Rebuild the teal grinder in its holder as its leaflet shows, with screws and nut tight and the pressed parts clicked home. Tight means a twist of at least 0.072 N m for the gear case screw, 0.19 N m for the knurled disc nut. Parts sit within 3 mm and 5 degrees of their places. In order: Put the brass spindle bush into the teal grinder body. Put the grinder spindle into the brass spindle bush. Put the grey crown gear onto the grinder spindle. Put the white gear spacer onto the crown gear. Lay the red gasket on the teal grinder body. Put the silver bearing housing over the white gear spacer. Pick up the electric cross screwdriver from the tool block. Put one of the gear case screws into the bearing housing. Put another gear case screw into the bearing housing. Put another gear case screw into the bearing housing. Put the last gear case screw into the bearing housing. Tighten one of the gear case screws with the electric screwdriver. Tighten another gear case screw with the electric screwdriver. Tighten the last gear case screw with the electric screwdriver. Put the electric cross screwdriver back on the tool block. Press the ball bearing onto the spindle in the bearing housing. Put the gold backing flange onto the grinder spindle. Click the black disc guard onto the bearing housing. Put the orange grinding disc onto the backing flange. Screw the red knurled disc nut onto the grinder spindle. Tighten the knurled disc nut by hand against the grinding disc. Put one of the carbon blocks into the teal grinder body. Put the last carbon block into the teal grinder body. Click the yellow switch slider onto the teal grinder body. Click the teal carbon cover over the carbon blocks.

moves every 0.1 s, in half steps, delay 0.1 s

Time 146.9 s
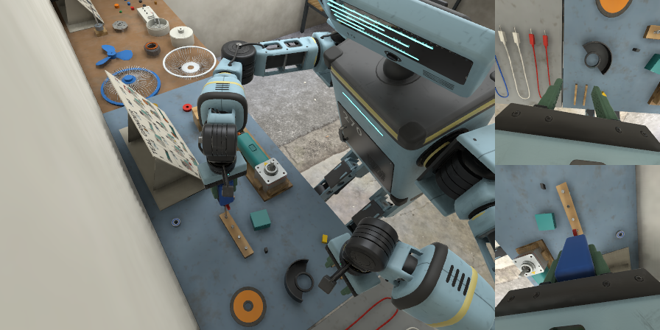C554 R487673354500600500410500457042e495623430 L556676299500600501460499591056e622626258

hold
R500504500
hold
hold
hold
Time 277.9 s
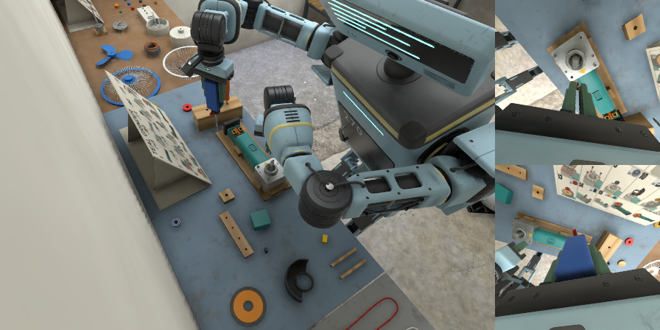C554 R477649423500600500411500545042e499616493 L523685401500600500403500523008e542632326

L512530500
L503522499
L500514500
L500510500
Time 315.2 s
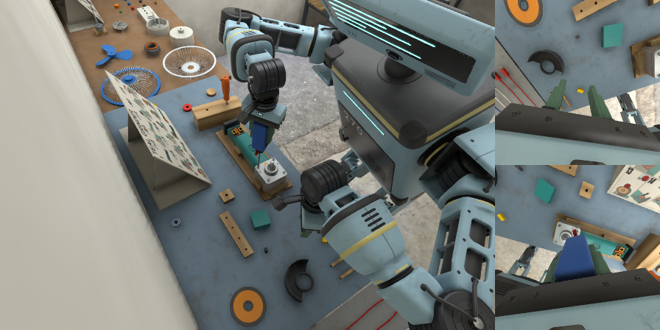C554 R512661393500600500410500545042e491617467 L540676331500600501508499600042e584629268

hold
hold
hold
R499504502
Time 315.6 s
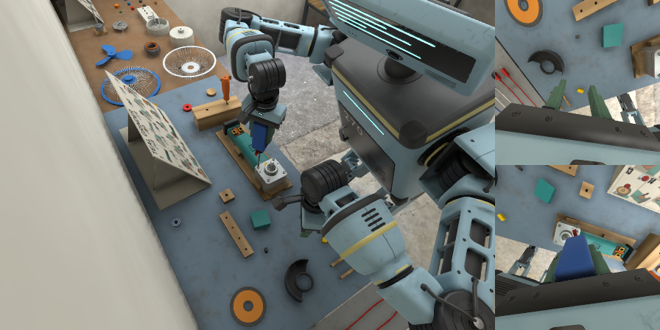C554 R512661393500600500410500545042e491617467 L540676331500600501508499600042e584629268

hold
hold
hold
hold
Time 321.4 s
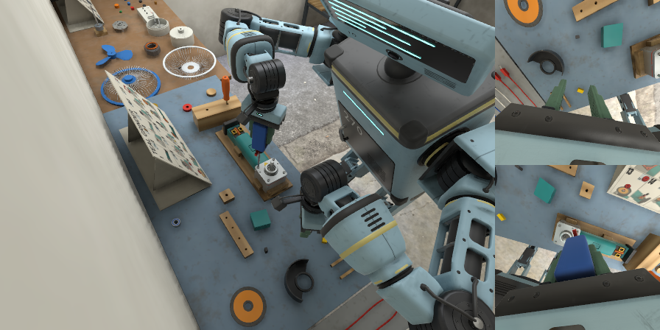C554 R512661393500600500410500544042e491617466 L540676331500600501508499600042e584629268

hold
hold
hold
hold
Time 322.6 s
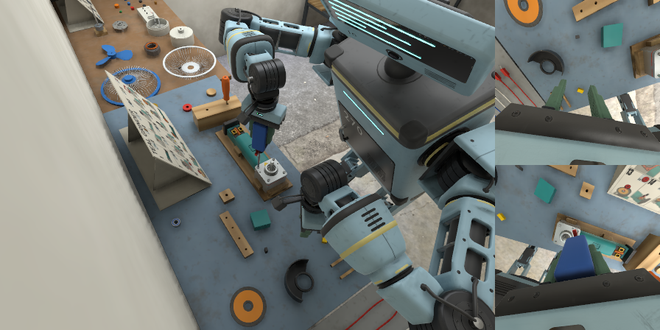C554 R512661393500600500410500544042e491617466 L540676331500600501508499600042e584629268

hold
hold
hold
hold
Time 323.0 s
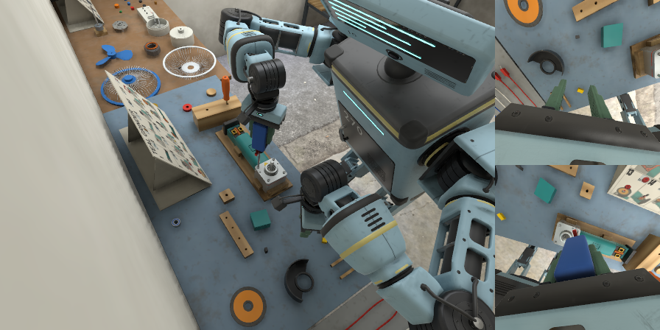C554 R512661393500600500410500544042e491617466 L540676331500600501508499600042e584629268

hold
hold
hold
hold
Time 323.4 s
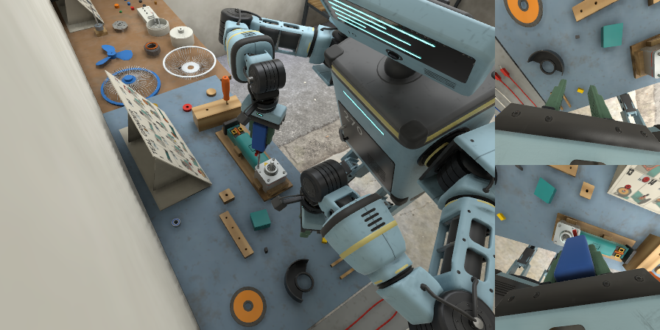C554 R512661393500600500410500544042e491617466 L540676331500600501508499600042e584629268

hold
hold
hold
hold
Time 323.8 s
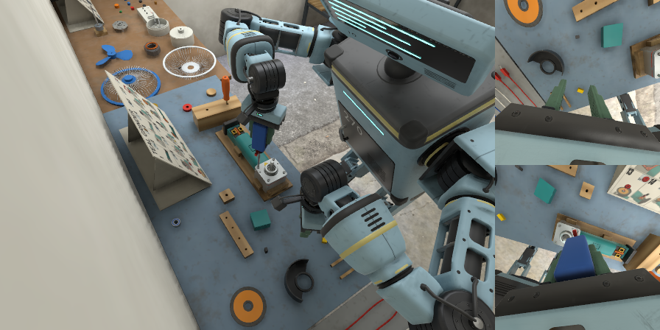C554 R512661393500600500410500544042e491617466 L540676331500600501508499600042e584629268

hold
hold
hold
hold
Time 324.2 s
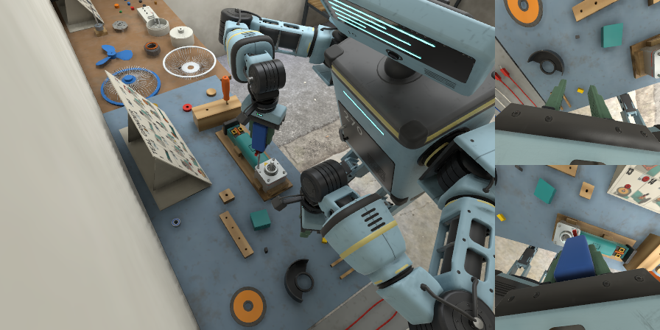C554 R512661393500600500410500544042e491617466 L540676331500600501508499600042e584629268

hold
hold
hold
hold
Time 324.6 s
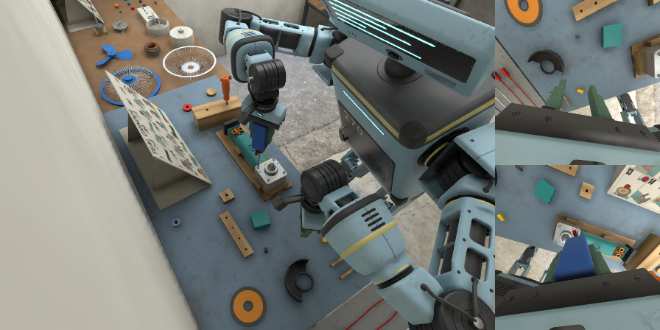C554 R512661393500600500410500544042e491617466 L540676331500600501508499600042e584629268

hold
hold
hold
hold
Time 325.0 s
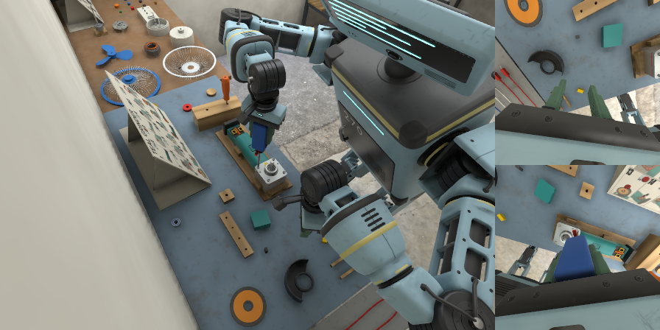C554 R512661393500600500410500544042e491617466 L540676331500600501508499600042e584629268

hold
hold
hold
R499498502
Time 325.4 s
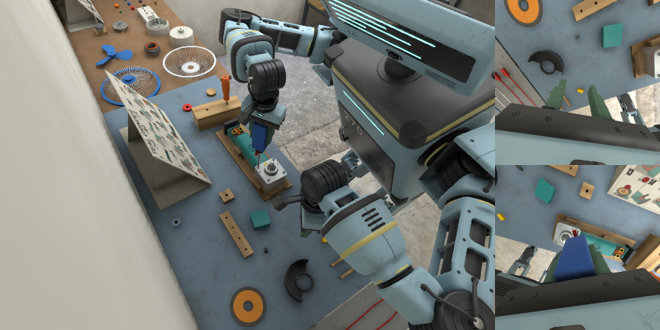C554 R512661393500600500410500544042e491617466 L540676331500600501508499600042e584629268

R499490502
R502474501
R503458499
R508450498
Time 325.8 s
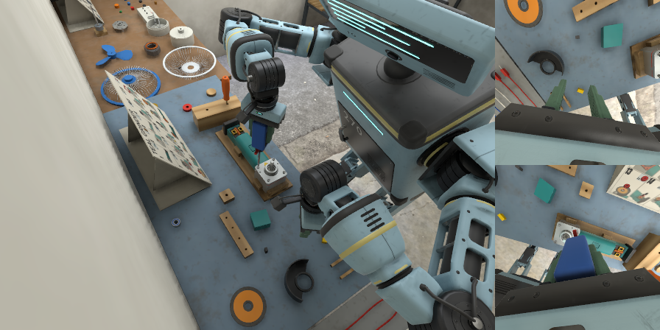C554 R512660393500600500410500545042e491616466 L540676331500600501508499600042e584629268

R515448494
R527454492
R540462490
R552478488
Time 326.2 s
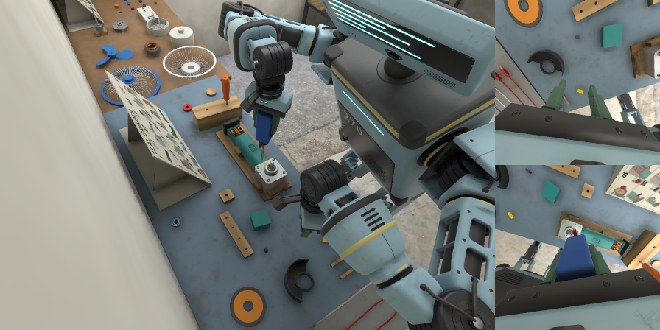C554 R516649392500600500410500545042e492611464 L540676331500600501508499600042e584629268

R560490488
R558504487
R551516487e502490467
R537524491
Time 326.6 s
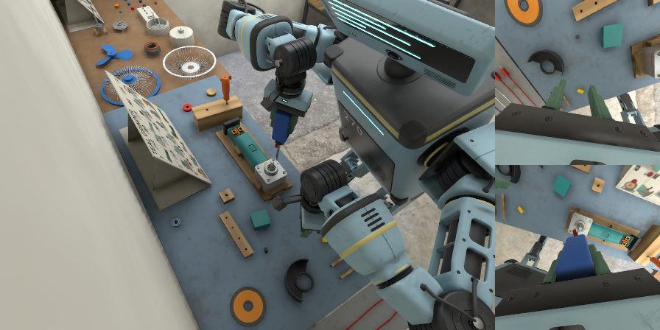C554 R528646390500600500410500544042e493607457 L540676331500600501508499600042e584629268

R525528496
R514532496
R506530497
R501524498
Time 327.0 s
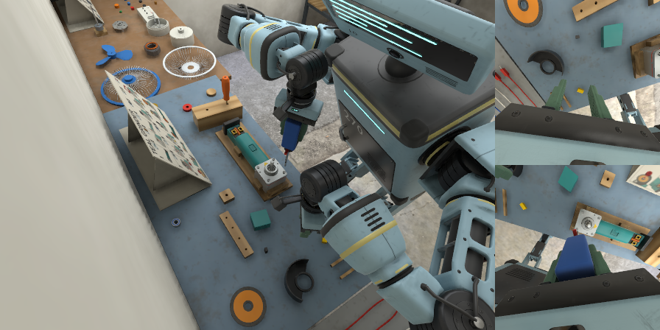C554 R534653388500600500410500544042e492608452 L540676331500600501508499600042e584629268

R500516500
R499510502
R499504502
R499500502
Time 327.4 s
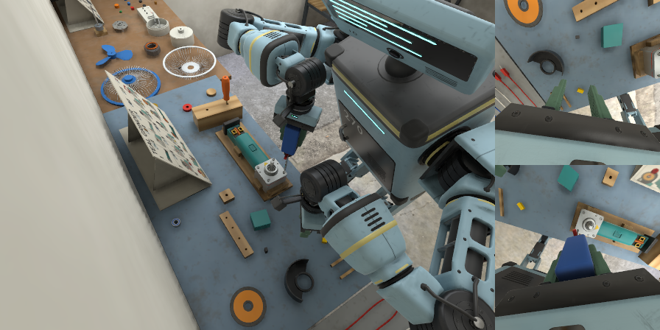C554 R534657388500600500410500545042e492611452 L540676331500600501508499600042e584629268

hold
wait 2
R501498498
hold
R499496497
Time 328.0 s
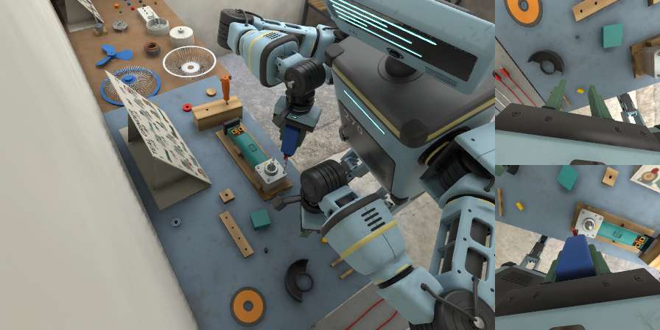C554 R534657388500600500410500544042e492611452 L540676331500600501508499600042e584629268

hold
hold
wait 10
R500496500
hold
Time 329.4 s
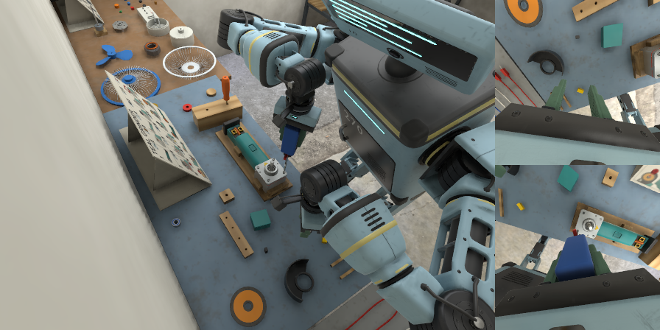C554 R533657388500600500410500544042e492611452 L540676331500600501508499600042e584629268

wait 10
R502500501
R502502501
R500502500
hold
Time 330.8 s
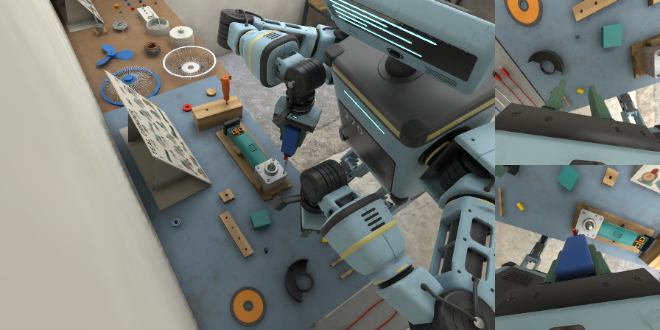C554 R534657388500600500410500544042e492611452 L540676331500600501508499600042e584629268

R500500500
R500502500
R500502500
R500502500
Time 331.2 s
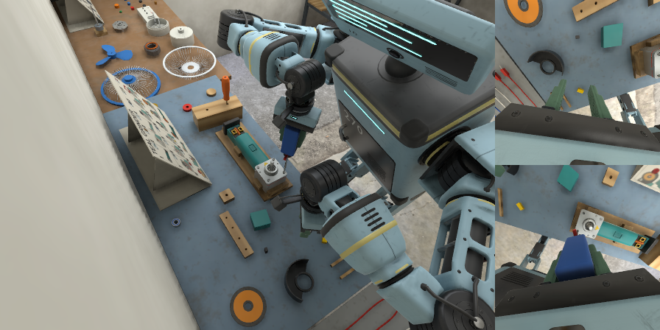C554 R534658388500600500410500544042e492611452 L540676331500600501508499600042e584629268

hold
R500502500
hold
R500502500
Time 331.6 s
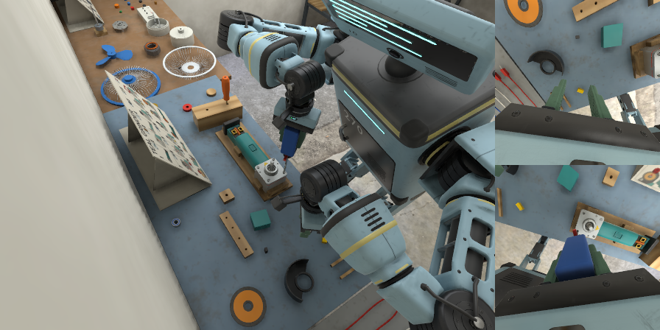C554 R534659388500600500410500544042e492612452 L540676331500600501508499600042e584629268

hold
hold
hold
R500498500
hold
hold
hold
hold
hold
R500500500
hold
R500502500
hold
hold
R500500500
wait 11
R500498500
R500496500
R500494500
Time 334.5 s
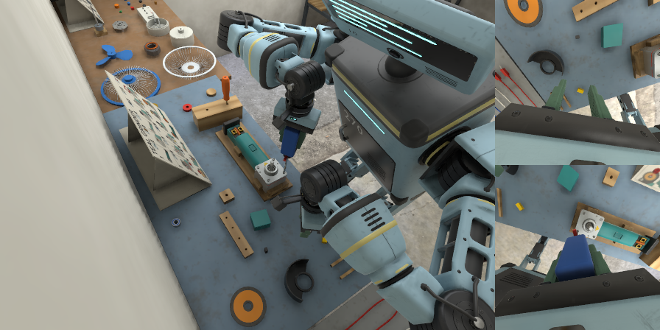C554 R534659388500600500410500544042e492612452 L540676331500600501508499600042e584629268

R500492500
hold
R500496500
hold
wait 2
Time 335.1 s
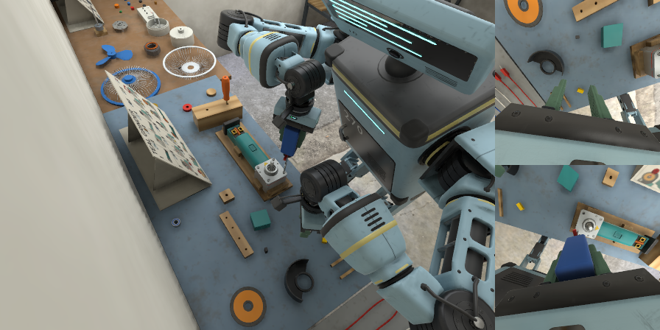C554 R533658388500600500410500544042e492611452 L540676331500600501508499600042e584629268

hold
hold
hold
hold
hold
hold
hold
R502498501499500502500
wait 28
R502498501
hold
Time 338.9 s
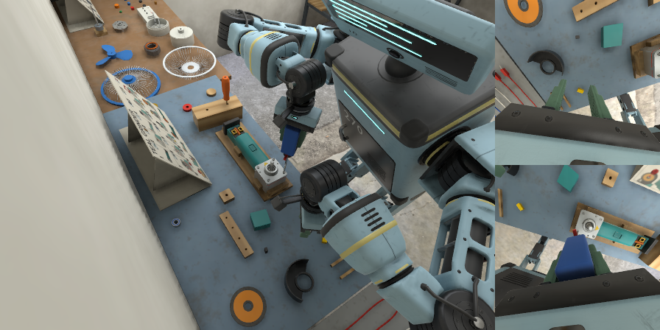C554 R534658388499600500410500544042e492611452 L540676331500600501508499600042e584629268

hold
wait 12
R500500500
R498502499
hold
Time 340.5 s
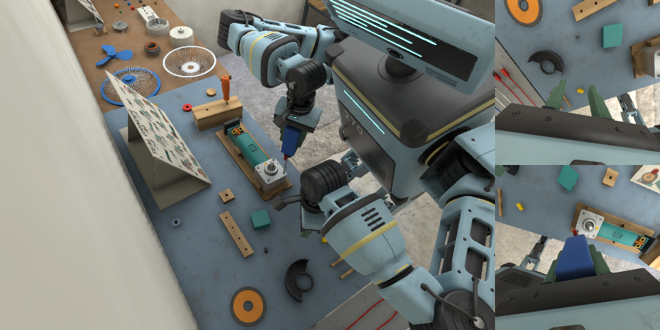C554 R534658388499600500410500544042e492611452 L540676331500600501508499600042e584629268

R500500500
R502502501
hold
R500502500
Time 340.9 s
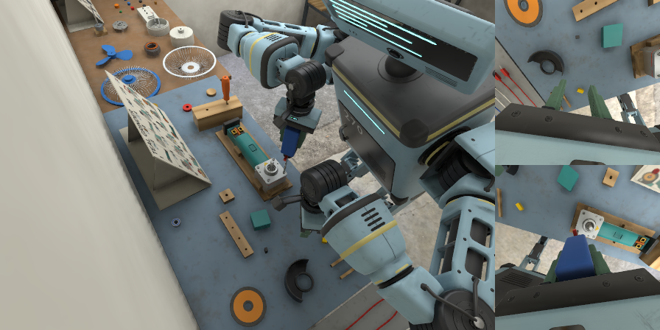C554 R534659388499600499410500544042e492612452 L540676331500600501508499600042e584629268

hold
hold
hold
hold
R500498500
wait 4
R500500500
R500502500
R500506500
hold
hold
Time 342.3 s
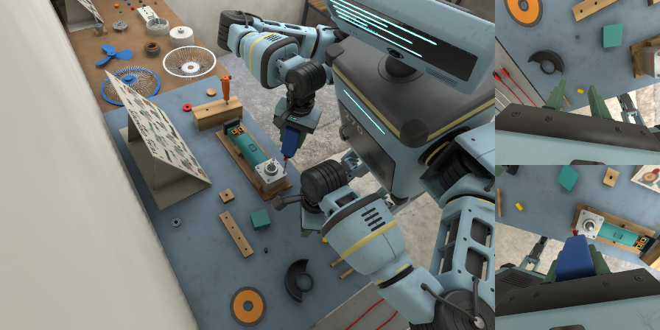C554 R534659388499600500410500544042e492612452 L540676331500600501508499600042e584628268

hold
hold
hold
hold
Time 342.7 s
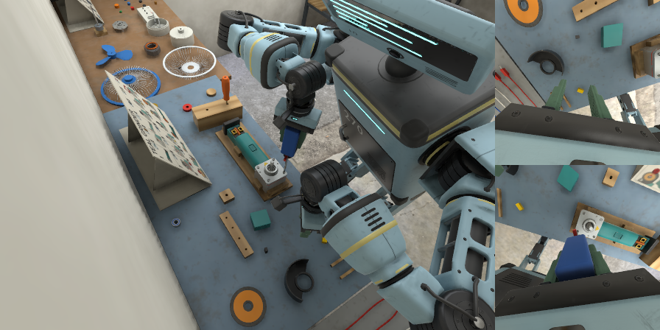C554 R534659388499600500410500544042e492612452 L540676331500600501508499600042e584629268

hold
hold
hold
R500506500
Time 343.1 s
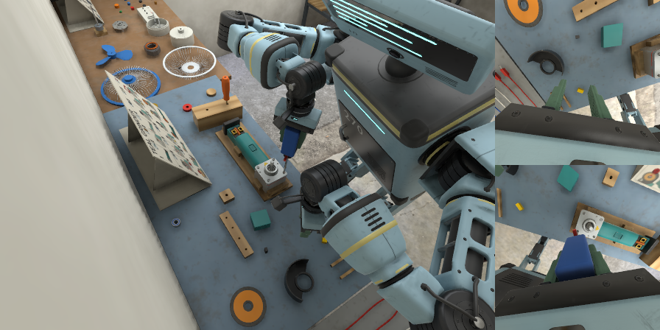C554 R534659388499600500410500544042e492612452 L540676331500600501508499600042e584629268

hold
hold
hold
hold
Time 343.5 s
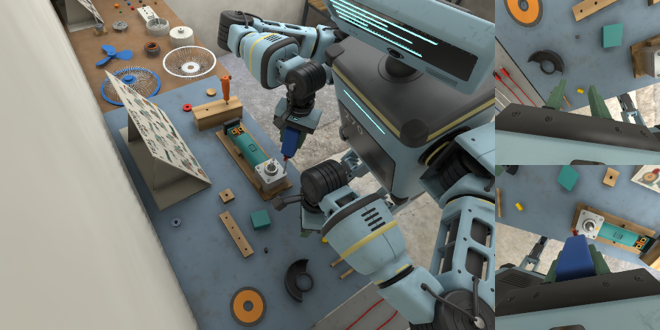C554 R534659388499600500410500544042e492612452 L540676331500600501508499600042e584629268

hold
hold
hold
hold
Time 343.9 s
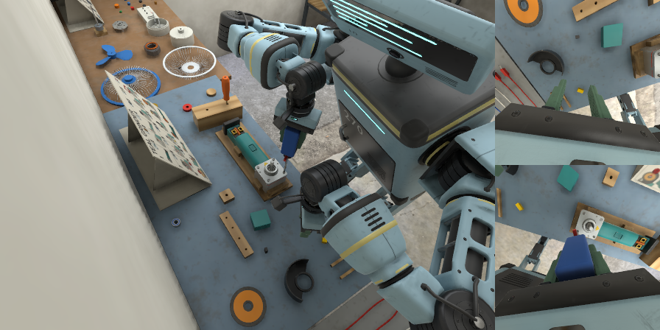C554 R534659388499600500410500544042e492612452 L540676331500600501508499600042e584629268

hold
R500506500
hold
R500498500
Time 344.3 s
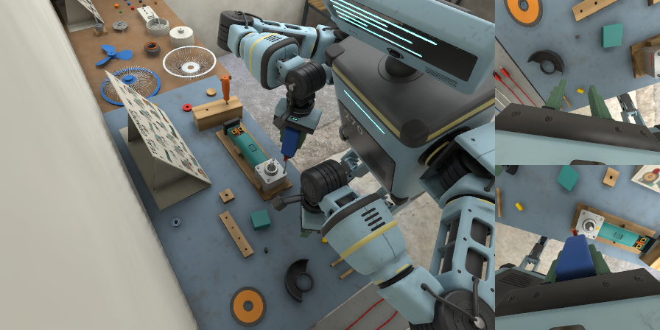C554 R534659388499600500410500544042e492612452 L540676331500600501508499600042e584629268

hold
hold
hold
hold
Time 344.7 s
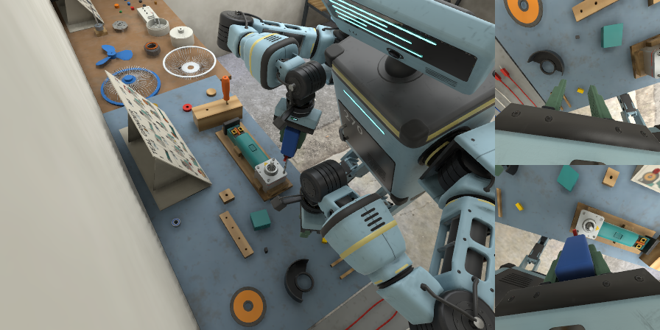C554 R534659388499600500410500544042e492612452 L540676331500600501508499600042e584629268

R500500500
R500504500
R500508500
hold
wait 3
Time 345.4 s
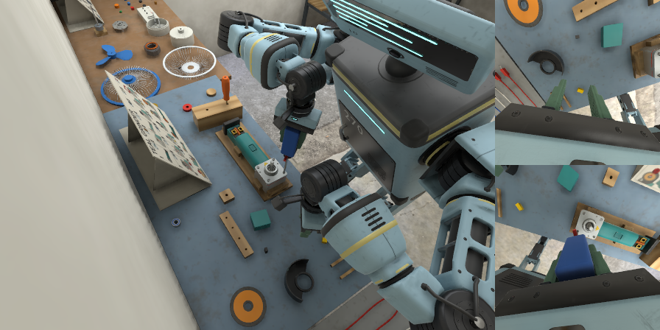C554 R534659388499600500410500545042e492612452 L540676331500600501508499600042e584629268

hold
hold
hold
hold
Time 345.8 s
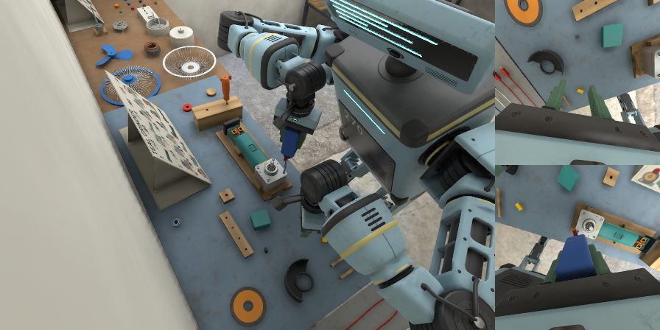C554 R534659388499600500410500544042e492612452 L540676331500600501508499600042e584629268

R500508500
hold
hold
hold
